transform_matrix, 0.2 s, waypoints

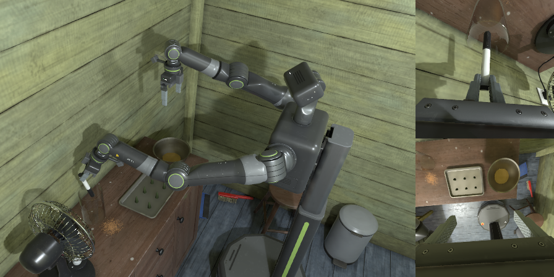R 597 93 508, 0 0 -100, 0 -100 0, 110. L 791 465 257, 48 25 -84, -46 89 0, 16. Camera 17 1193 1287, 26 -73 -62, -91 -41 9
right matrix: 1.000 0.000 -0.003 0.597 0.000 -1.000 -0.002 0.093 -0.003 0.002 -1.000 0.508; gripper: 0.110
left matrix: -0.751 -0.456 0.478 0.791 -0.382 0.890 0.248 0.465 -0.539 0.004 -0.843 0.257; gripper: 0.016

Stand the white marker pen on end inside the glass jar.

right matrix: 1.000 0.000 -0.004 0.597 0.000 -1.000 -0.003 0.094 -0.004 0.003 -1.000 0.508
left matrix: -0.750 -0.456 0.479 0.791 -0.382 0.890 0.248 0.465 -0.540 0.003 -0.842 0.210; gripper: 0.000
